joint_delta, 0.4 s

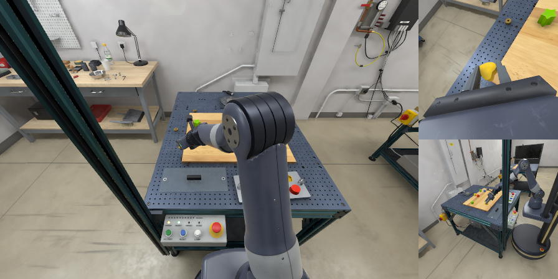R joints -23 37 89 62 18 104, 591 288 146, 52 51 -68, 70 -71 0, 36. Torso joints 480. Base. Head 0 43. Camera 24 156 691, 73 0 -68, 0 -100 0

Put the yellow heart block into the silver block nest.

R501499501502501498464 B489456526
